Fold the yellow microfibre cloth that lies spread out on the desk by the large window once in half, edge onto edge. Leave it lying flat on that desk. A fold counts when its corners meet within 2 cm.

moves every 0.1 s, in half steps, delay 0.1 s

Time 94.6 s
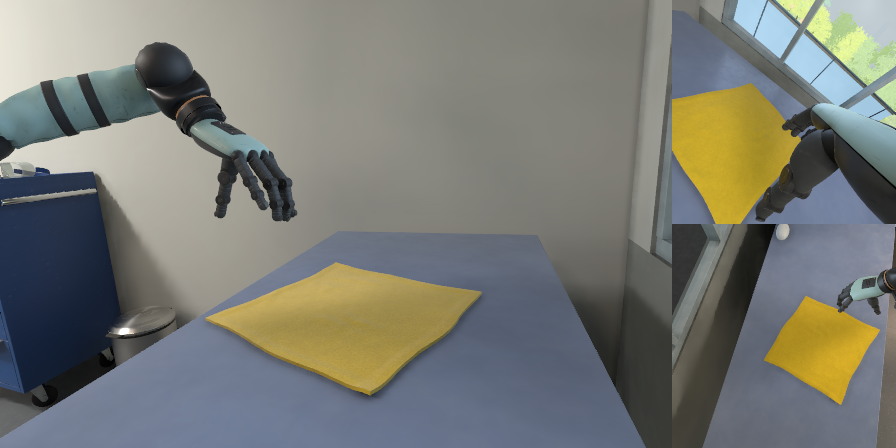C511 R467519386500600500593500464096t515488623i526605624m505606625r484606622l460602603e374484383

hold
B502503500
B506511500
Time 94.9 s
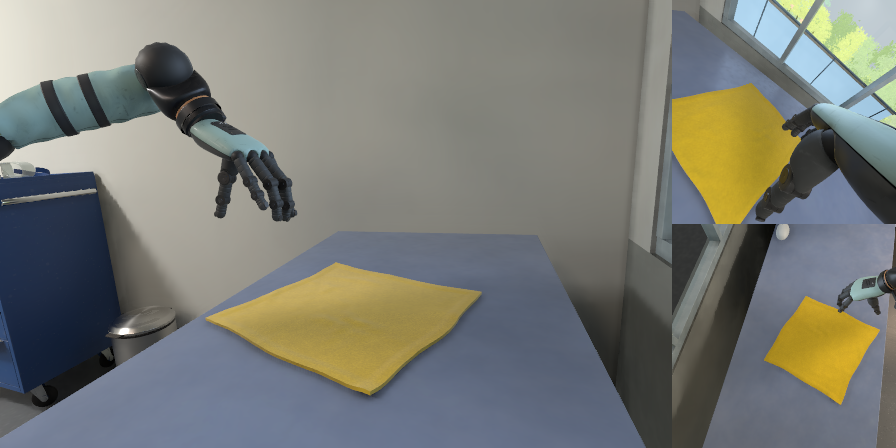C511 R467519386500600500593500463096t515488623i526605624m505606625r484606622l460602603e374484384

B512522500
B517533500
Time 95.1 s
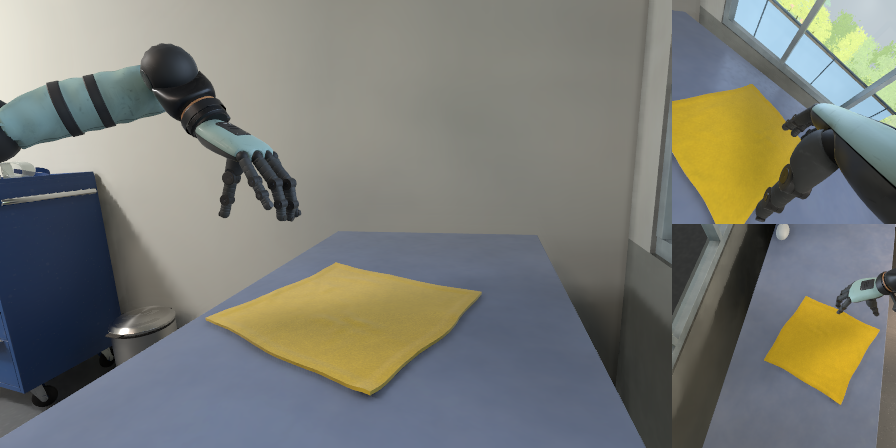C511 R471519390500600500593500463096t515488623i526605624m505606625r484606622l460602603e378484387

B522542500
B526548500
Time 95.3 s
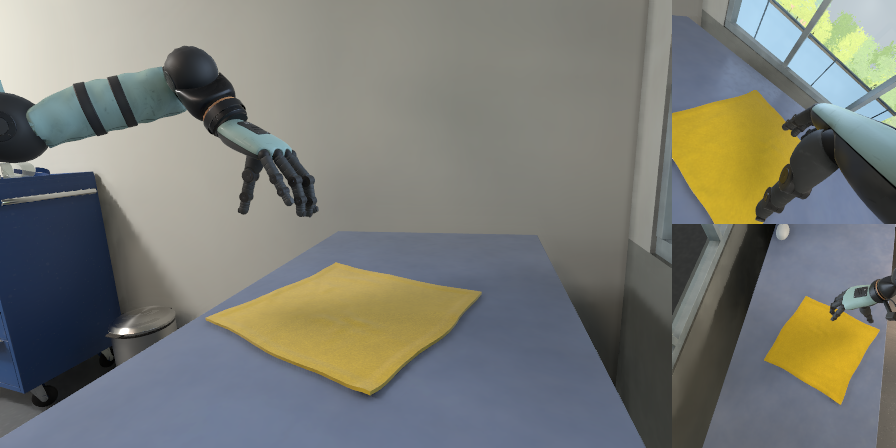C511 R479519396500600500593500464096t515488623i526605624m505606625r484606622l460602603e386484393

B528553500
B529555500
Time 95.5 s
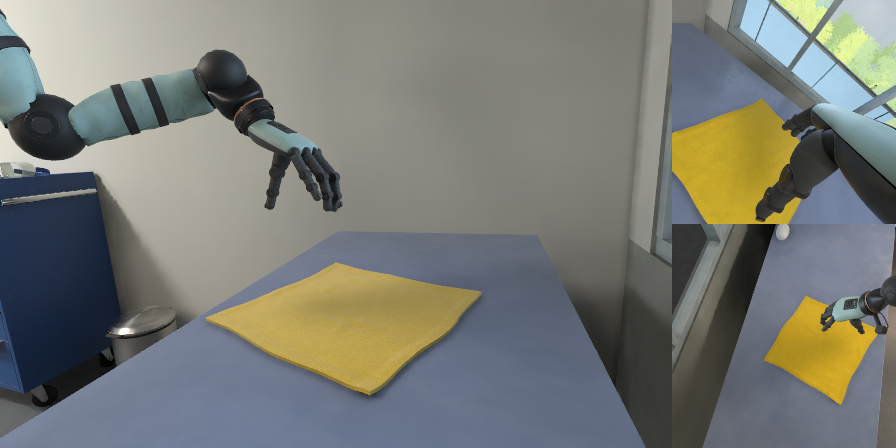C511 R489519405500600500593500464096t515488623i526605624m505606625r484606622l460602603e396484402

B529555501
B528553501
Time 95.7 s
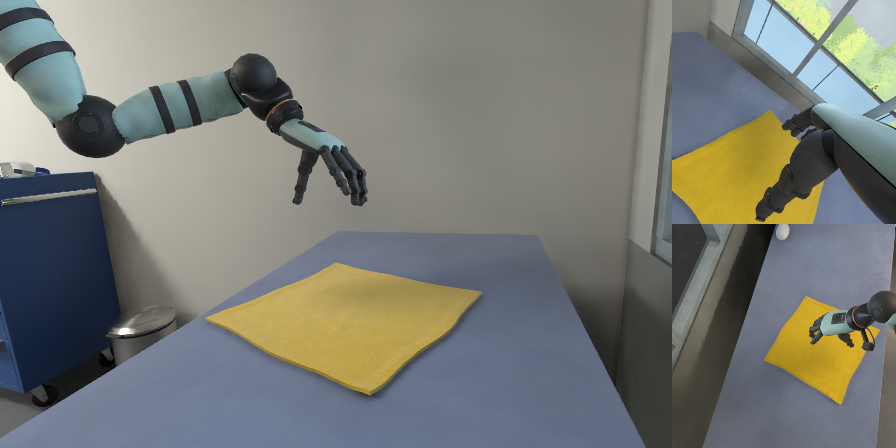C511 R500519414500600500593500464096t515488623i526605624m505606625r484606622l460602603e407484411

B526548500
B522542500
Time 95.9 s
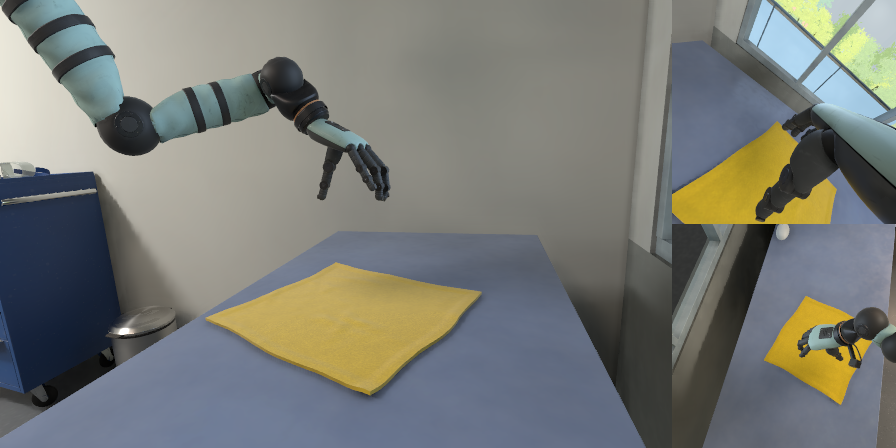C511 R509519423500600500593500464096t515488623i526605624m505606625r484606622l460602603e416484420

B518533500
B513524500
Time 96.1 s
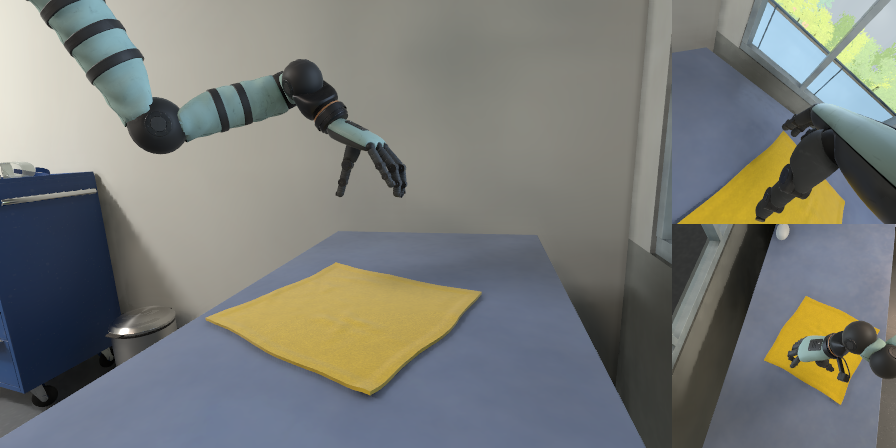C511 R516519429500600500593500464096t515488623i526605624m505606625r484606622l460602603e423484425

B507513500
hold
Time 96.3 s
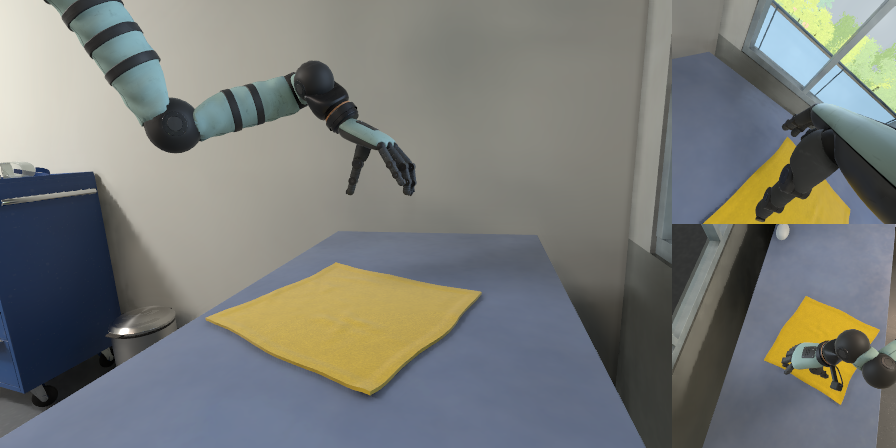C511 R520519431500600500593500464096t515488623i526605624m505606625r484606622l460602603e426484428

hold
hold
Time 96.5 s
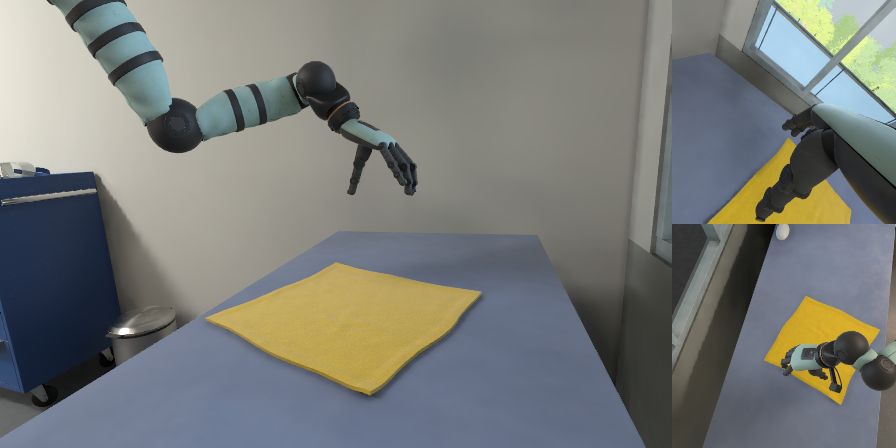C511 R519519431500600500593500464096t515488623i526605624m505606625r484606622l460602603e426484428

hold
hold
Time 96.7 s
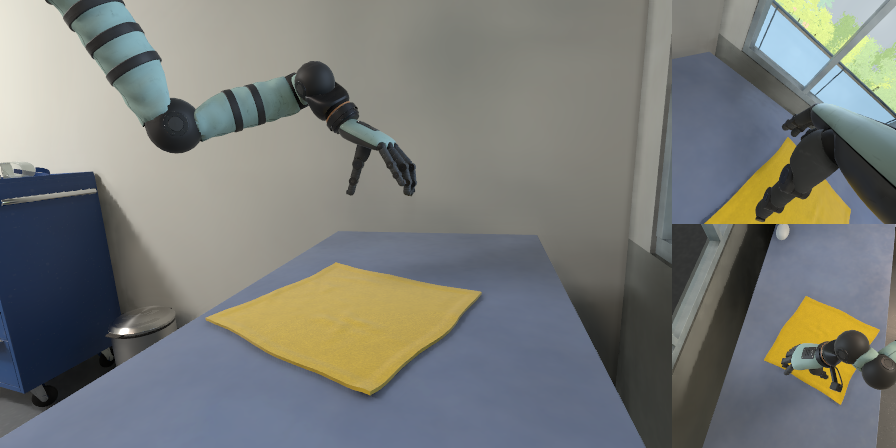C511 R519519431500600500593500464096t515488623i526605624m505606625r484606622l460602603e426484428

R469506482500490500500t500501500i500499500m500499500r500499500l500499501
R439512462500480500500t500504501i500496501m500495500r500495500l501497502
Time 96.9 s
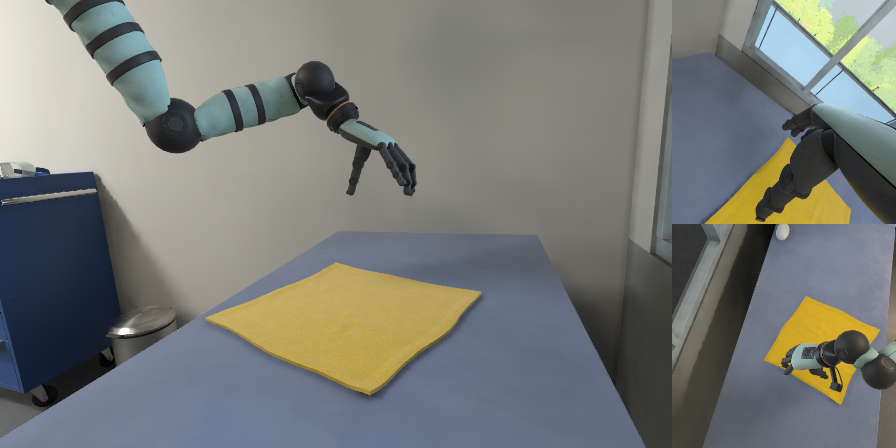C511 R517519430500600500594500467096t515488623i526605625m505606625r484606622l460602603e423485426

R418520449500484500500t500508501i499493501m500492500r501492500l501494503
R420518450500492500500t500510501i499491501m500490500r501490500l502493503
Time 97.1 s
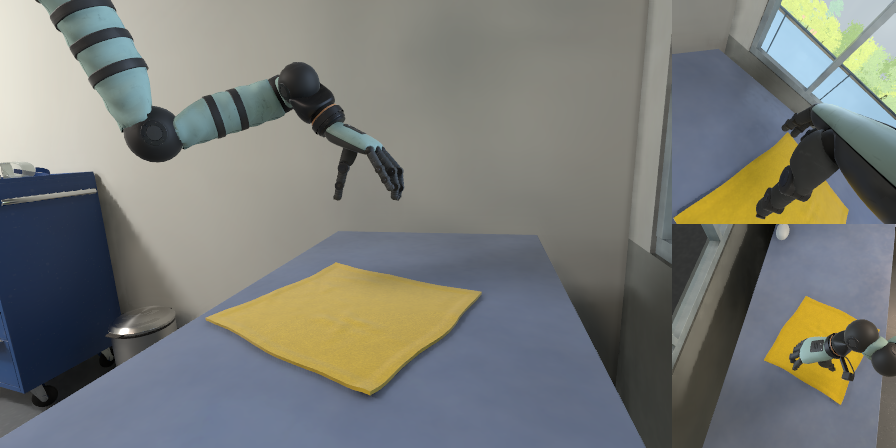C511 R508522424500600500596500473094t515492624i525601625m505601625r484601622l461598605e413489420

R417520451500498500500t500510500i499490500m500490500r501490500l502492503
R418522449500502500500t500510500i499490500m500489500r501490500l502493502
